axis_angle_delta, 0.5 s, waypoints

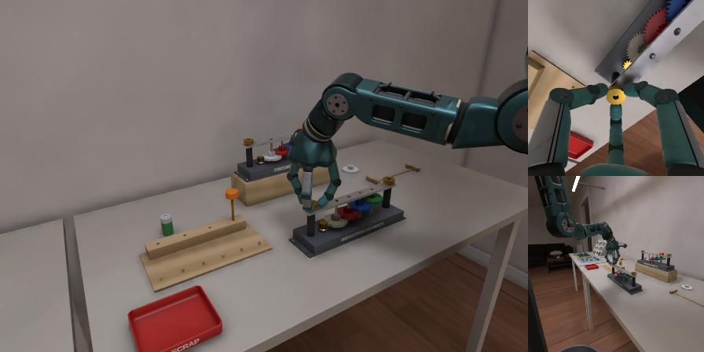R 395 176 908, 0 -1 -100, -97 -26 0, 25, tips 0 -22 151, 18 10 152, -17 10 151. Base. Camera -151 546 1257, 83 -39 -40, -44 -90 -3

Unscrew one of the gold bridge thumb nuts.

position: 0.1 0.1 0.0; rotation: 0.01 0.00 -1.00 49.7; gripper: 0.9; thumb: 0.0 0.1 -0.1; index: -0.3 -0.2 -0.2; middle: 0.3 -0.2 -0.2
base: 0.0 0.0 0.0
